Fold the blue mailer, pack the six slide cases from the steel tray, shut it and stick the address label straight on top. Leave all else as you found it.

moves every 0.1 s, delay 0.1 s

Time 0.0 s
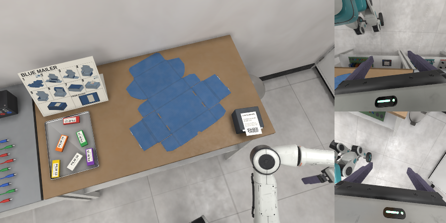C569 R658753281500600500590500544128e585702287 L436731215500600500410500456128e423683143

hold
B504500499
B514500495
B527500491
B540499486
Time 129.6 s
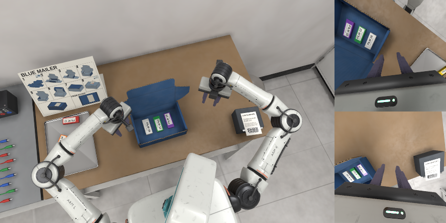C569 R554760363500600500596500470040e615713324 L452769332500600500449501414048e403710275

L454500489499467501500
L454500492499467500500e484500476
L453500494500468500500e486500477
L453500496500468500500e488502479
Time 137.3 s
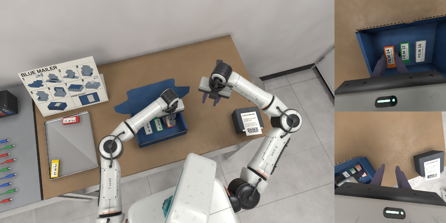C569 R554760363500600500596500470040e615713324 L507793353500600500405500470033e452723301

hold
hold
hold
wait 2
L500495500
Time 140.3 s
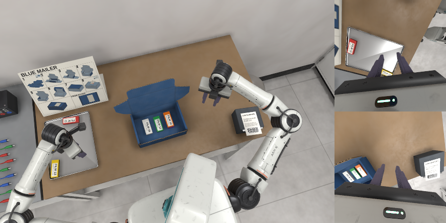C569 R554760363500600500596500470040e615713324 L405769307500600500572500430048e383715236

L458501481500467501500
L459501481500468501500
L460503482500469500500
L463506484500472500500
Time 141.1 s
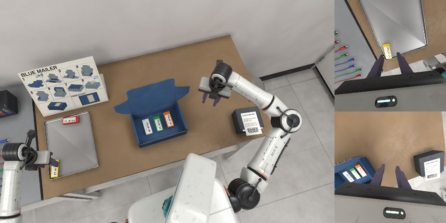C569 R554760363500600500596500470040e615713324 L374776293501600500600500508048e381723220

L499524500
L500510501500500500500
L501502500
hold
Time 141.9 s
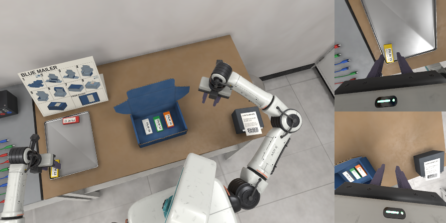C569 R554760363500600500596500470040e615713324 L373786293500600500599500511048e381725218

L496519499
L497520499
L499515500
L500507500
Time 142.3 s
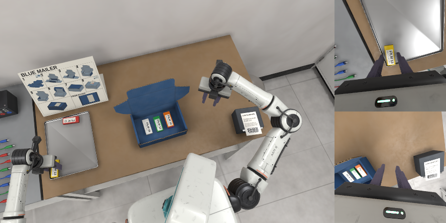C569 R554760363500600500596500470040e615713324 L372793292500600500599500511048e381727218

L500502500
hold
hold
L500500500500501500480
hold
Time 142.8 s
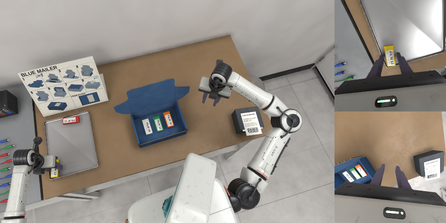C569 R554760363500600500596500470040e615713324 L372794292500600500599500511048e381727218

L500499500500500500500
hold
L500500500
hold
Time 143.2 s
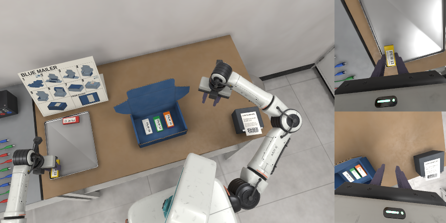C569 R554760363500600500596500470040e615713324 L372794292500600500599500510033e381727218

L500497500
L500481500500500500492e501493500
L502464501500501500500
L506459503500505500500
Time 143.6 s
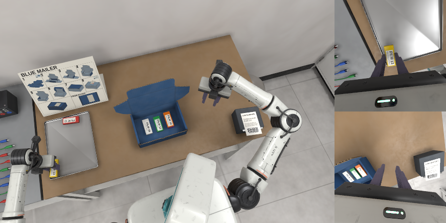C569 R554760363500600500596500470040e615713324 L372789292500600500599500510033e381726218

L511464505499508500500
L517471508499513500500
L523477511500517500500
L529485513500522500500
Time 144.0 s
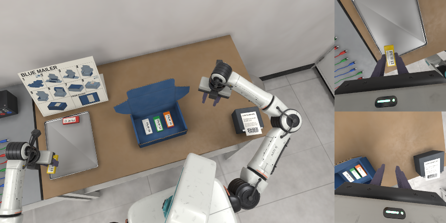C569 R554760363500600500596500470040e615713324 L378774295500600500600500495033e381722221

L534491516500526499500
L538495518500530499500
L541497519500532500500e503490522
L542499519500532500500e504489523
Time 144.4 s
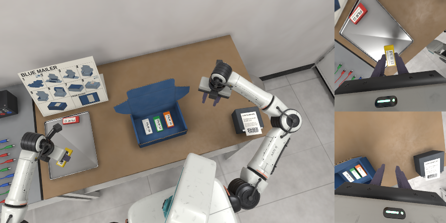C569 R554760363500600500596500470040e615713324 L393770302500600500589500455033e382719228

L543499519500532499500e506489526
L542499520500532499500
L542498520500532499500
L542498519500532499500
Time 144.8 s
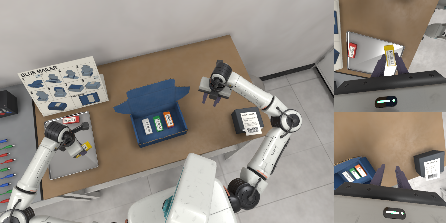C569 R554760363500600500596500470040e615713324 L411770311499600499558500418033e384714240

L542498519501532500500
L542499520501532500500
L543499520500532499500
L544499521500532499500e520493534
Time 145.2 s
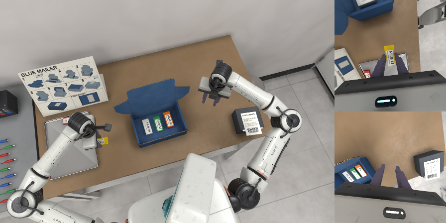C569 R554760363500600500596500470040e615713324 L430769319499600500512500401033e390711254

L545499521500532500500e523492534
L548499522500532500500e527495536
L550500523501532499500e530498536
L551501524501532499500
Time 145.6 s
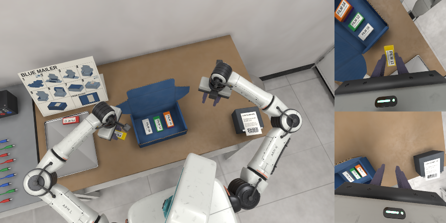C569 R554760363500600500596500470040e615713324 L450769329500600499464499407033e400709270

L553500525501532500500
L555501525500532500500
L555502526501532499500
L552503525501531499500
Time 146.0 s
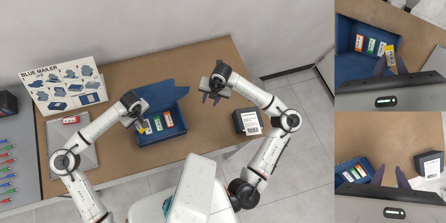C569 R554760363500600500596500470040e615713324 L474769339500600499424499434033e418709286

L548507523501528500500
L536519517501521500500
L522531511501513500500
L508538506501506499500
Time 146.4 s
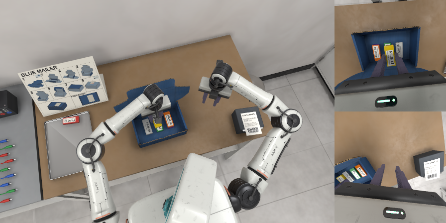C569 R554760363500600500596500470040e615713324 L492775348499600499406499466033e437713296

L501539502
L499531500
L500519500
L500509500
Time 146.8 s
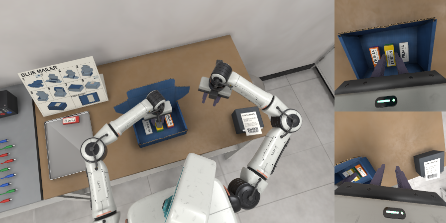C569 R554760363500600500596500470040e615713324 L493790349500600500405500469033e438721298

hold
hold
L499500500500500500515
hold
hold
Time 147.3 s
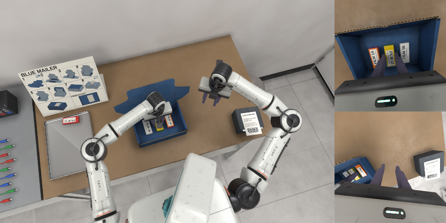C569 R554760363500600500596500470040e615713324 L493791349500600500405500469033e438722298

hold
hold
hold
L500495500
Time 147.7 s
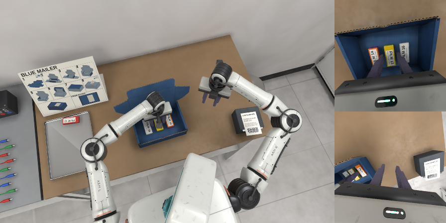C569 R554760363500600500596500470040e615713324 L493791349500600500405500469048e437722298

L500473500e502482498
L497452499500499501500
L488450494501495501500
L475463489501491500500
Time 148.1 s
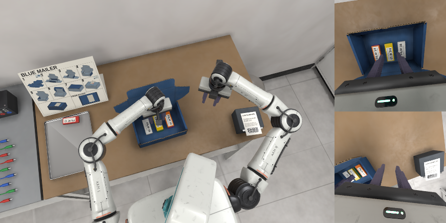C569 R554760363500600500596500470040e615713324 L492777348500600500405500468048e438715297

L460479483500486500500
L448491478500482501500
L443497476501479501500
L441499476501478501500
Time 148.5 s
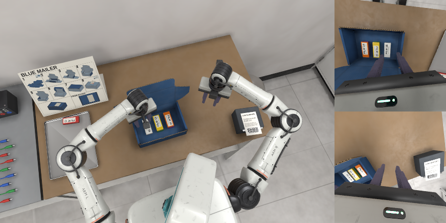C569 R554760363500600500596500470040e615713324 L474769340499600502415500447048e423709289

L440500480501478501500
L440501485500479502500
L441503492500479502500e473501471
L441504499500478502500e479501475
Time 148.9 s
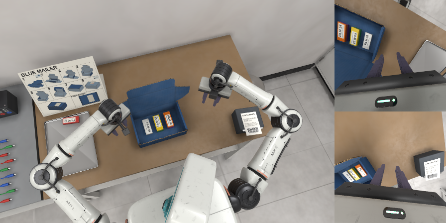C569 R554760363500600500596500470040e615713324 L448769333496600503436500423048e404710275

L441505507500478502500
L441506514500479502500
L441507520500479502500
L441508523501479503500
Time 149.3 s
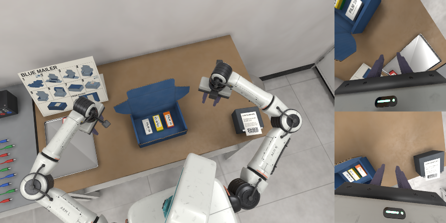C569 R554760363500600500596500470040e615713324 L422771337493600502465500406048e397712267

L441508524501479503500
L441508525501479503500
L445509524501480503500
L450512522501482503500
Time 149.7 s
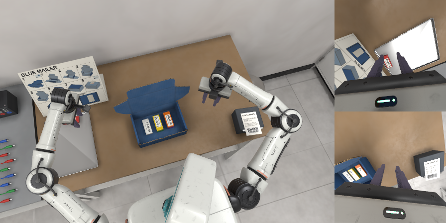C569 R554760363500600500596500470040e615713324 L396775347490600499496499400048e399715271

L461521518501486503500
L474528512501491502500
L487523507501496502500
L496511504
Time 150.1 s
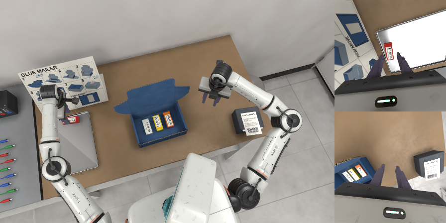C569 R554760363500600500596500470040e615713324 L382784352489599497515499401048e407720281

L500503502501500501500
L501501501
hold
hold
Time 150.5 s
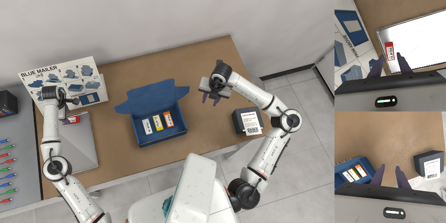C569 R554760363500600500596500470040e615713324 L381786353488599498515500401048e407722281

L500511500
L500520500
L500521500
L500514500
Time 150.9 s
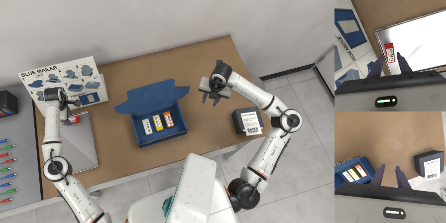C569 R554760363500600500596500470040e615713324 L381791353488599498515500401048e406724281

L500507500
hold
L500500500
hold
L500500500500500500480
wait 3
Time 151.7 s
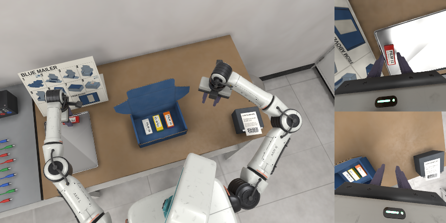C569 R554760363500600500596500470040e615713324 L381794353488599498515500401048e406725281

hold
hold
L501497500
L504483498500502500492
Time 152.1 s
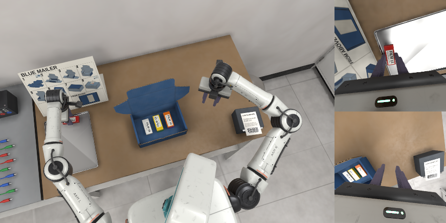C569 R554760363500600500596500470040e615713324 L381794353488599498515500401033e406725281

L510468496500504500500
L520466492500508500500
L530472487500512500500
L541479483499517499500e485484478
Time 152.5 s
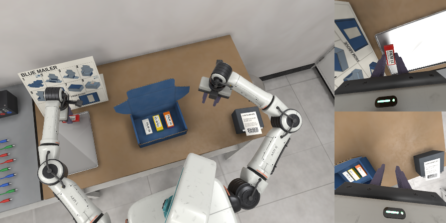C569 R554760363500600500596500470040e615713324 L386783351487599500509501400033e403720277

L550484480499521499500e487485479
L555487477499523499500
L557489476499523499500
L558489476499523499500
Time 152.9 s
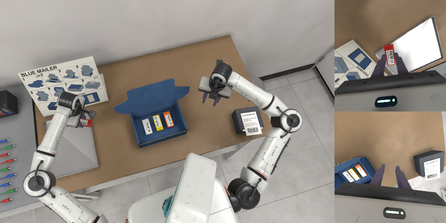C569 R554760363500600500596500470040e615713324 L406776343487599504479501402033e397714268

L558489477499524499500
L558490481499524499500
L559492487499524499500
L559494496499524499500
